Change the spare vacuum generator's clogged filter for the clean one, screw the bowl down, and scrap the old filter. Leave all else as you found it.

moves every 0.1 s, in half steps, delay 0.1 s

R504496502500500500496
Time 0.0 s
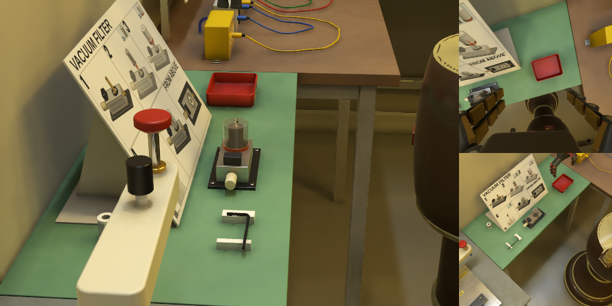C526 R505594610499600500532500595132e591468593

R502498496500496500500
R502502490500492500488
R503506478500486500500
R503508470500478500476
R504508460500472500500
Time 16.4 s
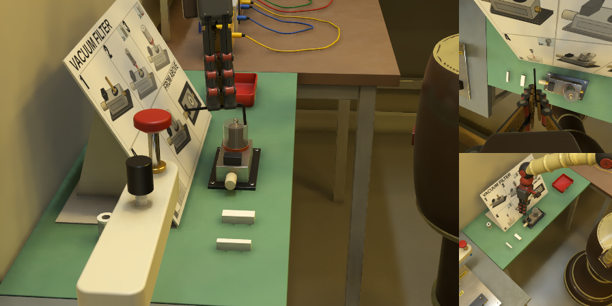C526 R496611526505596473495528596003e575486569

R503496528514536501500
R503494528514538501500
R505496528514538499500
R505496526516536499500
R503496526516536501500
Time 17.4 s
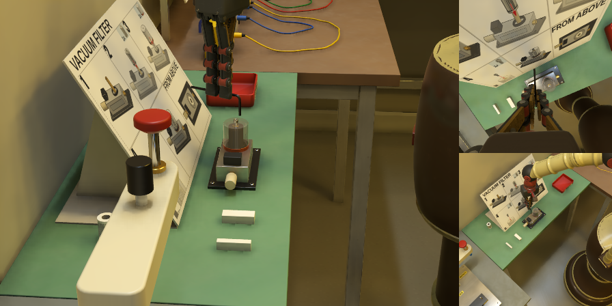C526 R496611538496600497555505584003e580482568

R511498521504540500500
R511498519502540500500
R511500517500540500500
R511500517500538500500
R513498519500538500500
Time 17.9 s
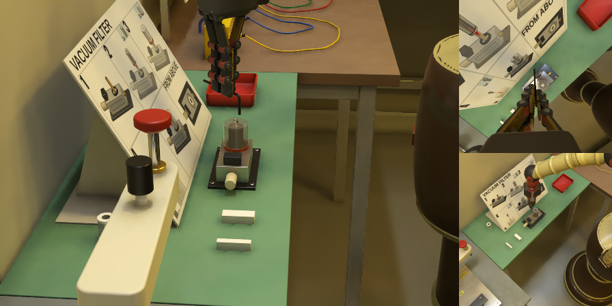C526 R498611543495600500580504560003e582481569

R513498519500538500500
R511498519500540500500
R511500517500540500500
R511500517500540500500
R511500519500538500500
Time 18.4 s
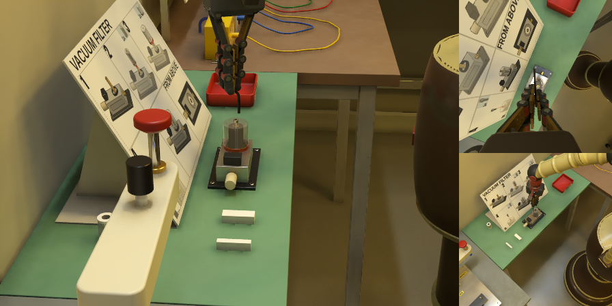C526 R500612547496600501595504530003e584481571

R511498519500538500500
R511498517500538500500
R511498517500540500500
R511500515500540500500
R514502511500540500500
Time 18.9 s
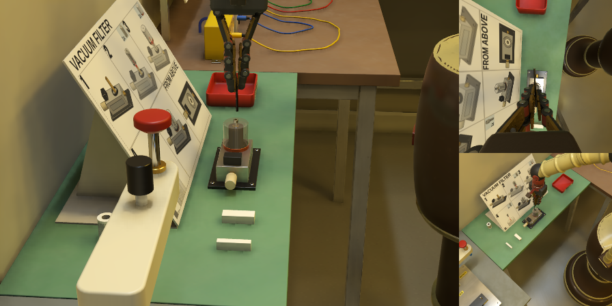C526 R502613551497600503600504496003e585480572

R514502507502538500500
R514502505502538500500
R512502505500538500500
R512504505500540500500
R512502505500540500500
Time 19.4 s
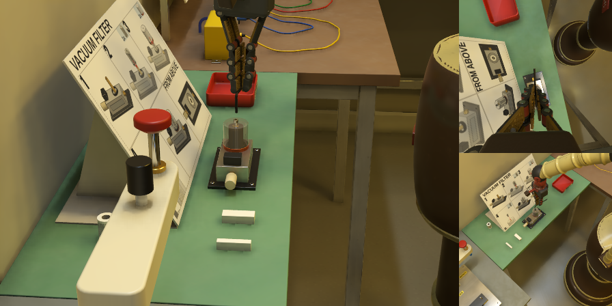C526 R504614552498600504593503463003e585480572

R512502503500534500500
R510500500500528502500
R508500500500520502500
R506498502500516500500
hold
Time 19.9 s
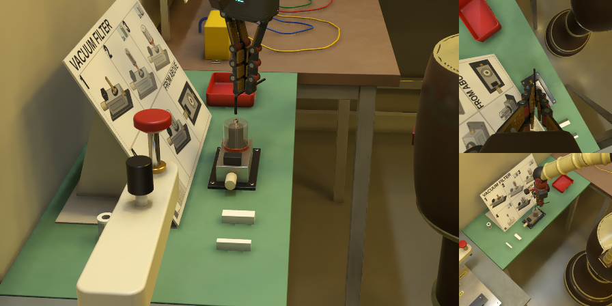C526 R506615552498600505582504443003e586480572

hold
hold
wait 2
R504498500
R504502500
R504504502
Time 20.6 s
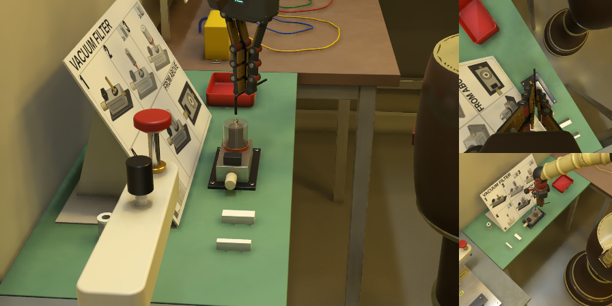C526 R506616552499600505581504442003e585480572

R502504502
R502504502
R502504502
R502502502
R502500502
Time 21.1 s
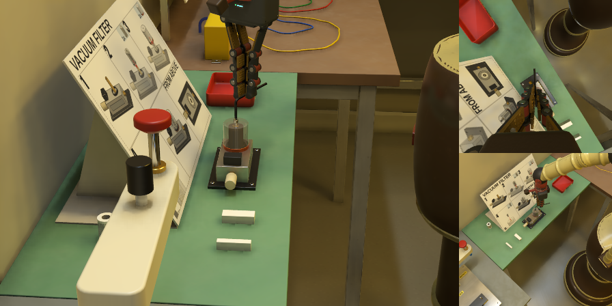C526 R506617552499600505581504442003e584481572

R504500500
R504500500500498502500
hold
R502498502
R502498502
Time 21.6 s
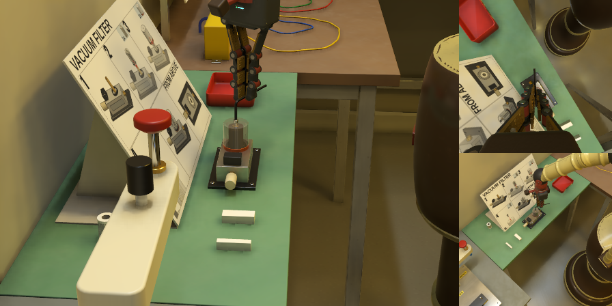C526 R506618552498600505582504442003e585481572

hold
hold
R502498500500500500500
hold
hold
hold
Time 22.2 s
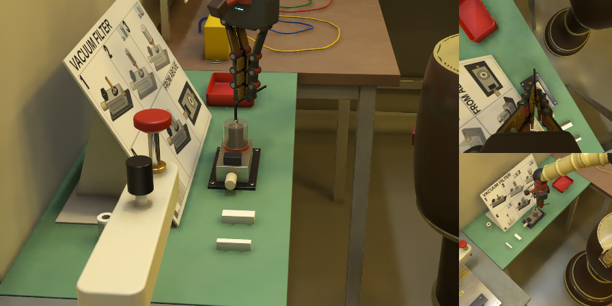C526 R505618552499600505582504443003e584481572

R502496502500496500500
R502496502500494500500
R500498502500490500500
R500498504498488500500
R498498504498484500500
R498498504500482502500
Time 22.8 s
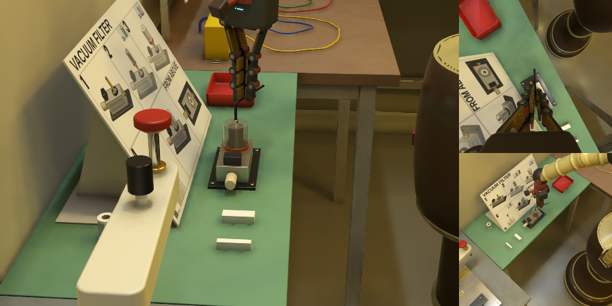C526 R505618553499600504586503449003e584481572

R496498504502480502500
R496498504500480500500
R496498504500480500500
R496498504500480500500
R498498502500484502500
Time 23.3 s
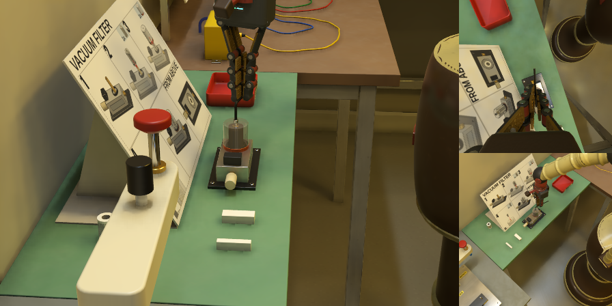C526 R504618553498600504593503464003e583482572

R498498502500486502500
R500496502500490502500
R500496502500492500500
R500496502500496500500
R502496500
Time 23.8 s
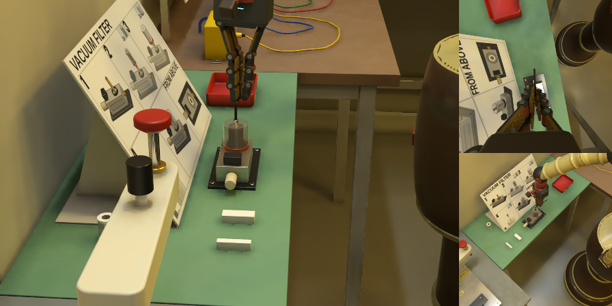C526 R503619554497600503596503474003e583482572

hold
hold
R500496500500496500500
R500496502500490500500
R498496502500484500500
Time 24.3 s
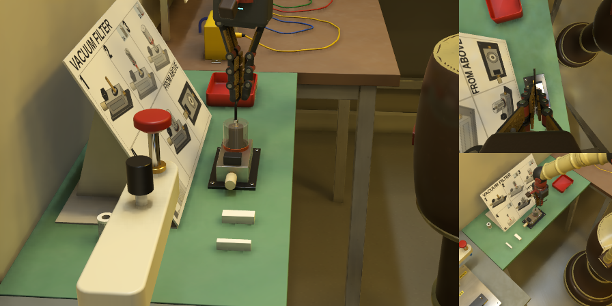C526 R503618553497600504597503476003e582482572

R496496504500478502500
R494496504500472502500
R494496504500468502500
R492496502500466500500
R492496502500466500500
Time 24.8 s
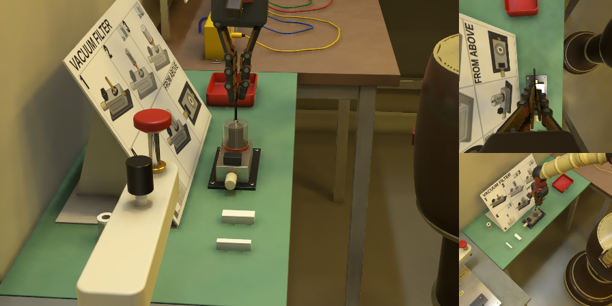C526 R501618554496600503600504498003e582482572

R492496502500466500500
R492496500500466502500
R492496500500464502500
R492496500500464502500
R492498498500466500500
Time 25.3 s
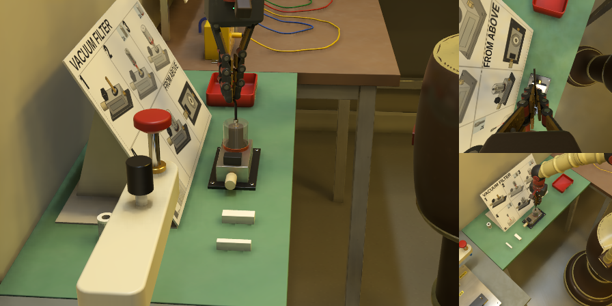C526 R499618553495600502596504528003e580483573

R492498498500466500500
R492498496500466500500
R492498496500466502500
R492498494500466502500
R494498494500466502500
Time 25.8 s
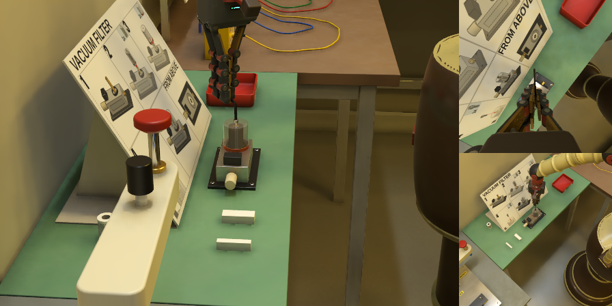C526 R496618552496600500583504556003e578484572

R494498494500466502500
R496498494500466502500
R496498494500470500500
R498498494500474500500
R500498496500480500500
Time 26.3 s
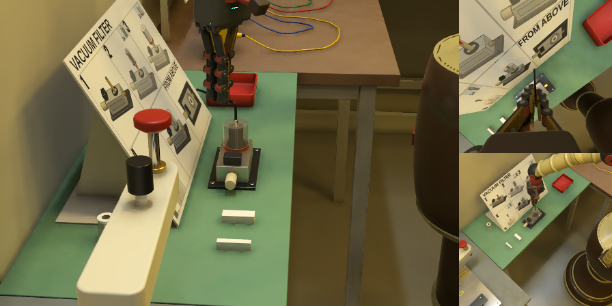C526 R495618551496600499564503577003e577484571

R502498498500486502500
hold
hold
hold
R502498500500496500500
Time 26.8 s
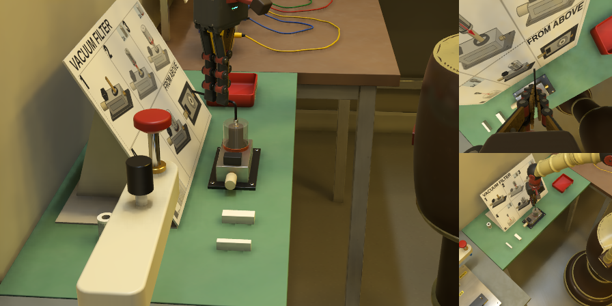C526 R494618550495600499557504582003e577484571

R502498500500490500500
R500498498500482500500
R500498496500476500500
R498498494500470500500
R498498490500466500500
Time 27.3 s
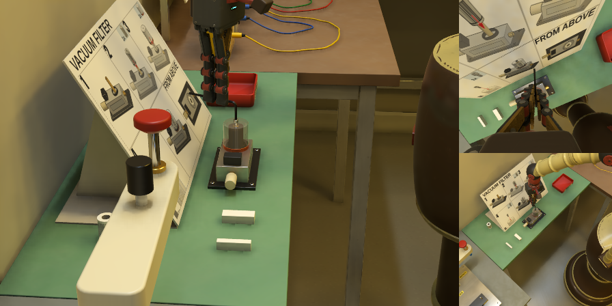C526 R494618549496600498543504590003e576485571

R498498490500462500500
R499498488500462502500
R500498490500462502500
R500498490500462502500
R500498490498462500500
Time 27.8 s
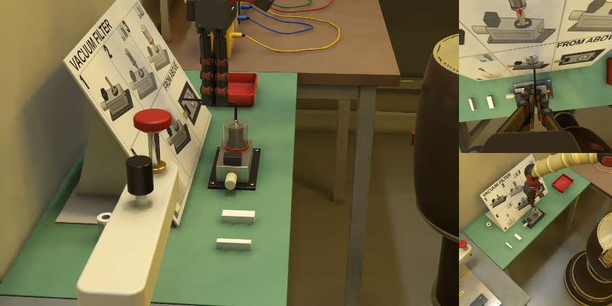C526 R493618547496600497512503599003e575485570

R500498490498462500500
R502498490500462500500
R502498490500462502500
R504498490500462502500
R506498490498462502500
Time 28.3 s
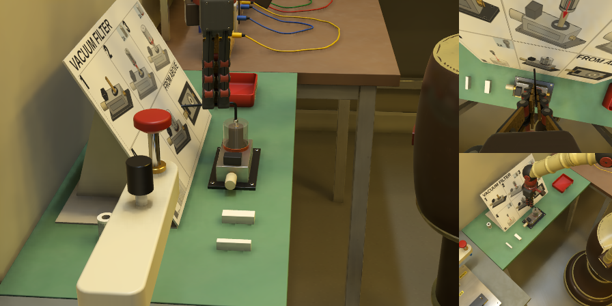C526 R493618544498600496479503598002e574486569

R506498490500462500500
R506498490500462500500
R508498490500462500500
R508498492498462502500
R508498492498462502500
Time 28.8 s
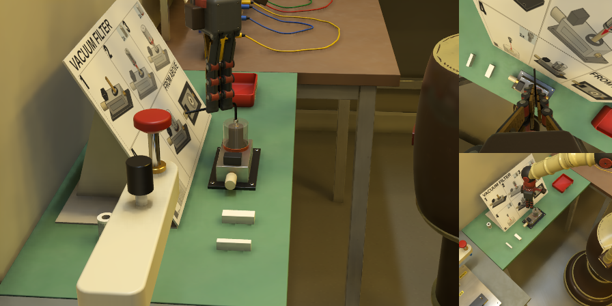C526 R494618542499600496448503585002e574486568

R508498492500462500500
R510498492500462500500
R510498494500462500500
R512498495500464500500
R512498495500464500500
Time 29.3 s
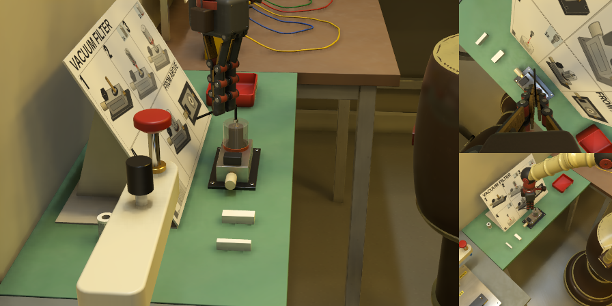C526 R496618540501600496423503564002e575486567

R512498495500462500500
R514498497498462500500
R512498497500466500500
R510498498500472500500
R510498500500480500500
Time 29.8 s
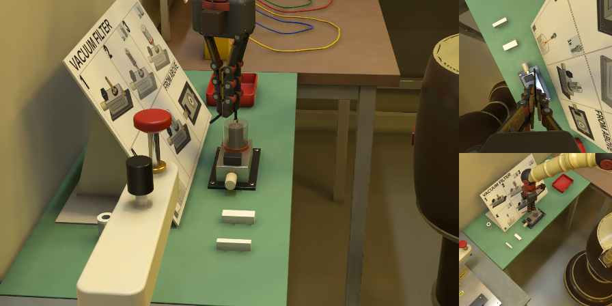C526 R498618538502600497408503539002e575486566

R508498500498486500500
hold
hold
hold
R506498500500494500500
R508498500500490500500
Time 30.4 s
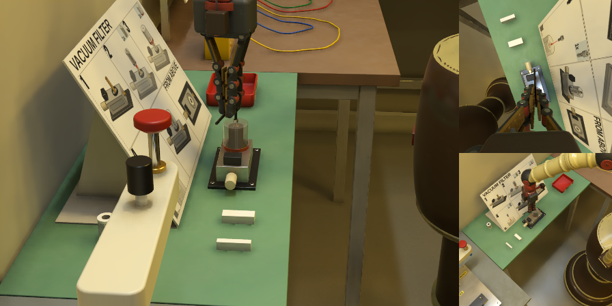C526 R498618538502600496406504533002e576485566

R510498500500484500500
R510498500500478500500
R512498499500470500500
R514498499500466498500
R514498501500462498500
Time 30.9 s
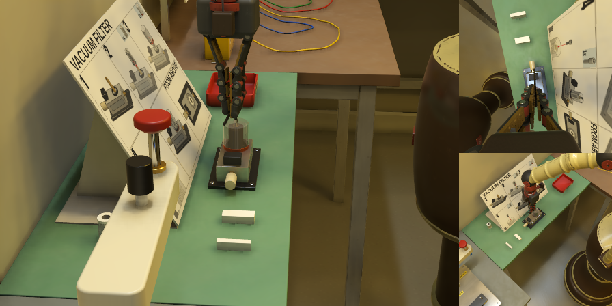C526 R500618538503600497401503514003e577485566

R514498501500462500500
R516498501500462500500
R516498503500464500500
R514496503498464500500
R514496503498462500500
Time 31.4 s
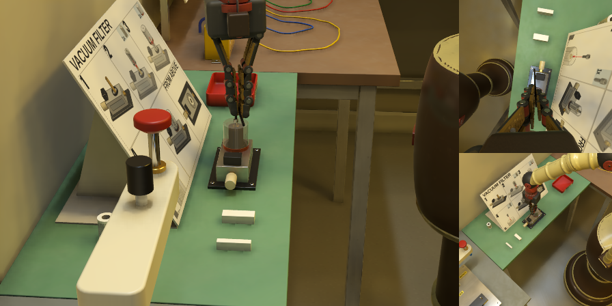C526 R503618538504600499402503481003e579484566

R516496505500462500500
R514498505500462498500
R514498505500464498500
R512498507500464498500
R512498507500462500500
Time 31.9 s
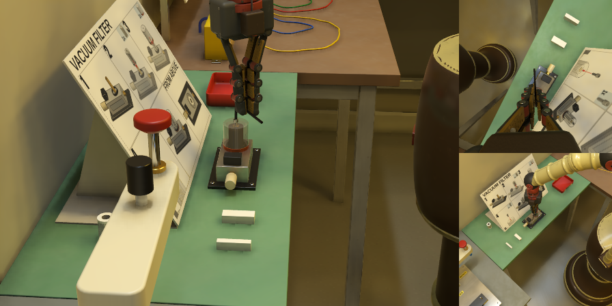C526 R505618539504600500413504450003e580483566

R512498509500462500500
R512498509500462500500
R510498508498462498500
R510498510498462498500
R510498510500464500500
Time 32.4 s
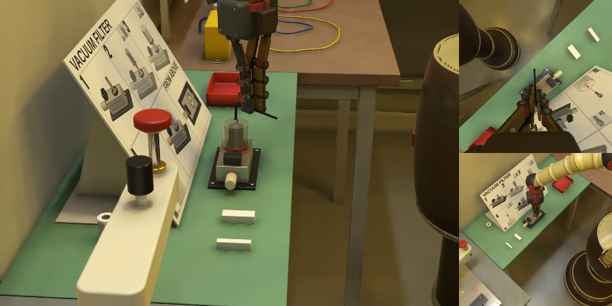C526 R507618540504600501435504424003e581482567

R510498510500464500500
R510498510500462500500
R508498510500462498500
R508498510500462500500
R508498510500462500500
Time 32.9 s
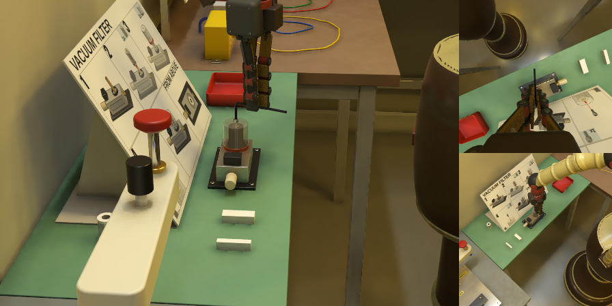C526 R508618543504600503462504407002e583482568

R505498512500462500500
R505498512500468498500
R504498510500474498500
R504498508500480500500
R504498506500484500500
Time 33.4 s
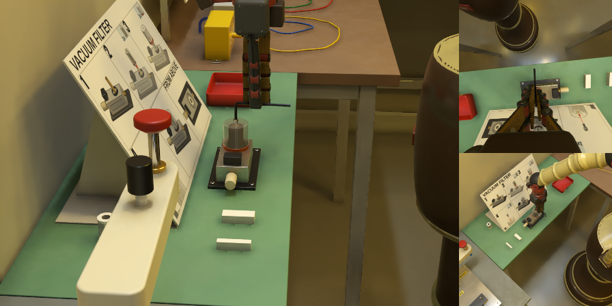C526 R509618545503600503490504401002e584481568

hold
hold
R502498502
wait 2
R502496500500506500500
R502494498500512500500
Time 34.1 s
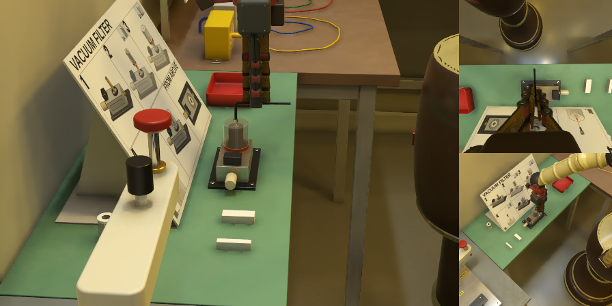C526 R509618545503600503495504400002e584481569

R502492498500516500500
R502488498500516502500
R502484498500518502500
R502484496502520500500
R500488492500528500500
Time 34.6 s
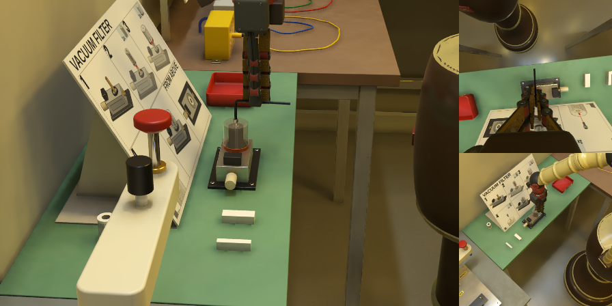C526 R509617544503600503481504402002e584480568

R498492490500534500500
R498494490500534500500
R498496492500532500500
R496496490500540500500
R495496488500552500500
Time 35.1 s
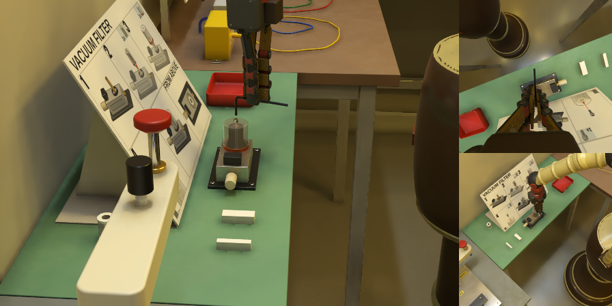C526 R508616542504600502455504411002e583481567

R489494485500568500500
R485496485500580500500
R483496487498586502500
R480498491498586502500
R480496495500586500500
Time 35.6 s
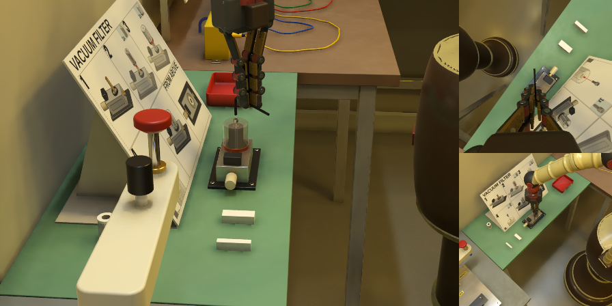C526 R504616539505600499411504456002e580482566

R478496497500586500500
R476496499500586500500
R476496503500588502500
R478496509500588500500
R479496513500586500500
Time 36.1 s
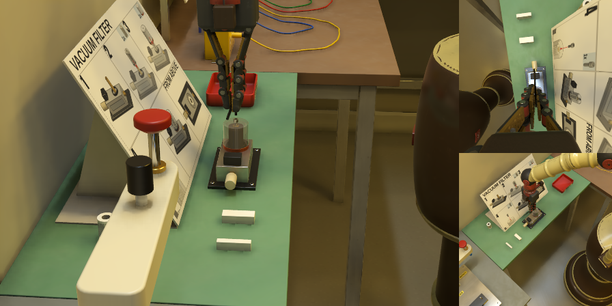C526 R498616538503600496404504529002e576484567

R483496517500586500500
R485496519500586502500
R489496522500588502500
R491496524500588500500
R493496524500586500500
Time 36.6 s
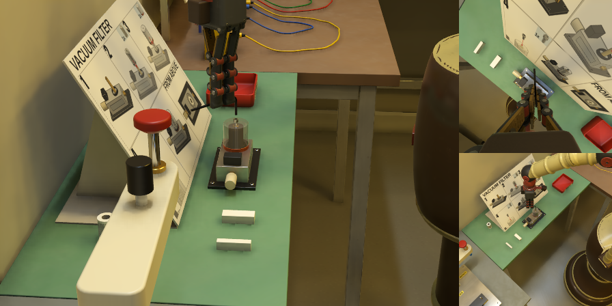C526 R494616542499600495450504587002e575484569

R495496524500586500500
R501496526500586500500
R505496526500588500500
R507496526502588500500
R511498525502586500500
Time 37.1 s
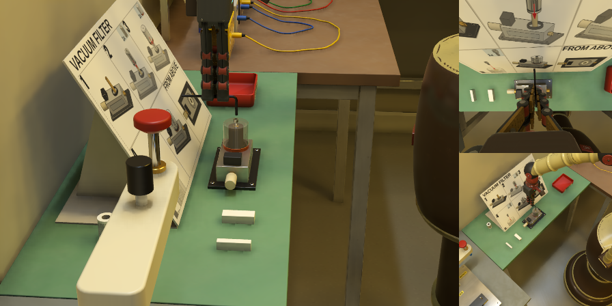C526 R493616548497600496523504597002e576483571

R515498523500586500500
R517498523500586502500
R521496521500588500500
R525496517500588500500
R526496511500588500500
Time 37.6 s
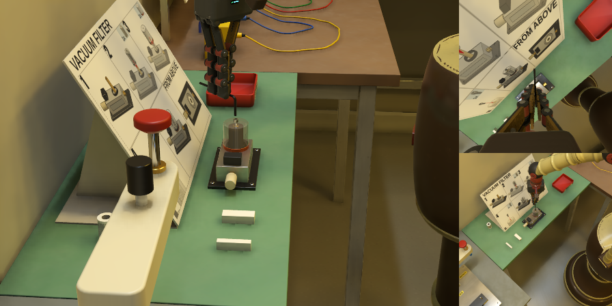C526 R496616553495600500583504555002e579481573

R528496509500586500500
R528496505500586500500
R528496501500586500500
R528496495500588500500
R526496491500586500500
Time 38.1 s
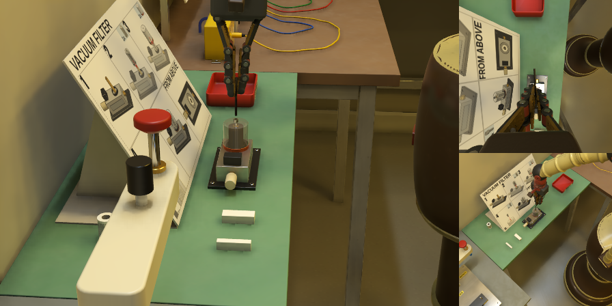C526 R502616554496600503599504484002e583479572

R522498491500576498500
R518500493500564498500
R512500495500548500500
R510500494500534500500
R506498496500518500500
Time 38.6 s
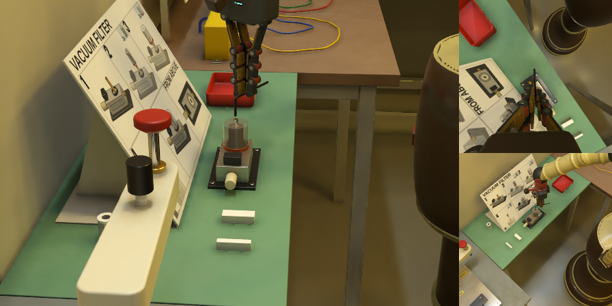C526 R506617552499600505575504434002e584479571

hold
Re506514500
Re506514500
R504496502500500502500
hold
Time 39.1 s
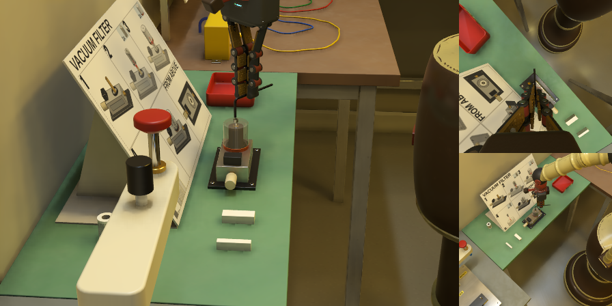C526 R506617551500600505571504430002e585480571

hold
hold
R504500500
hold
R506500500
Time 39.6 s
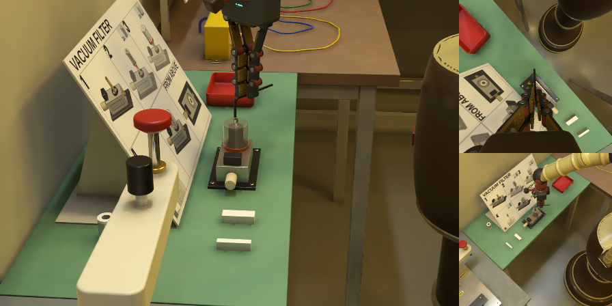C526 R507617551499600505571504430002e585480571

R504500502
R504502502
R502502502
R502502500
hold
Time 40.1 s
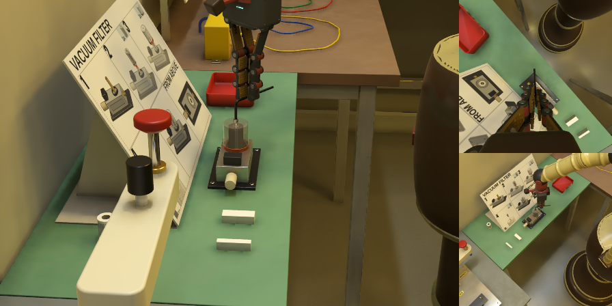C526 R507618551499600505571504430002e585481571

R502500502
hold
hold
R502498502500496500500
R500498502500490500500
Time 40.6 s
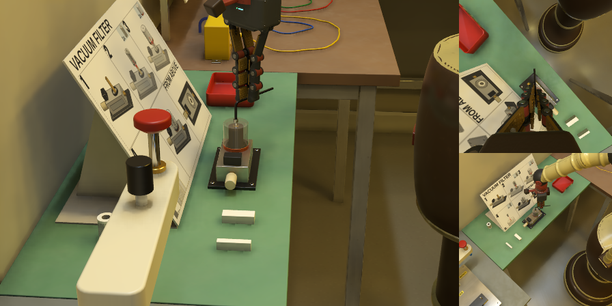C526 R507618551499600505572504430002e584481571

R498498504500482500500
R498498506500474500500
R496498508500468500500
R494498508500462500500
R492498508500460500500
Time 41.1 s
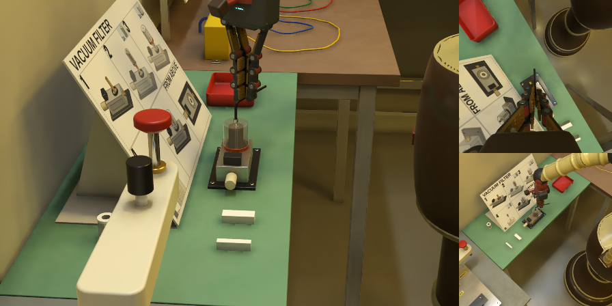C526 R505618553498600504586504449002e584481572

R492498508500458500500
R492498506500458500500
R492498506500458500500
R490498504500460502500
R490498504500460502500
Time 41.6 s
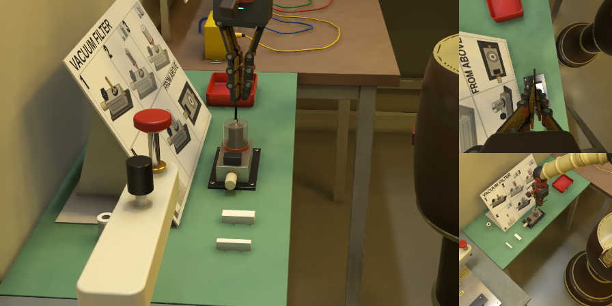C526 R503618554497600503598503482002e582482573

R490496502502458502500
R488496501502458500500
R488498499500458500500
R490498500500460500500
R492498500500460502500
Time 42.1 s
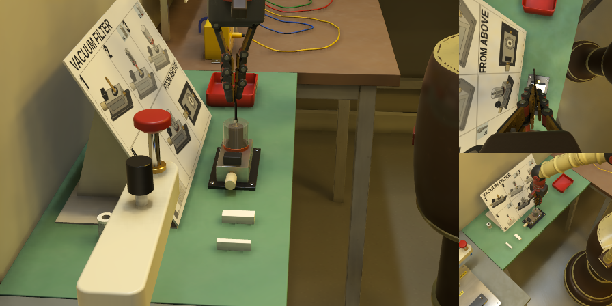C526 R499618554496600502598503518002e580482573

R492496498500460502500
R492496498500460500500
R490496496500458500500
R490496496500458500500
R492496496498460502500
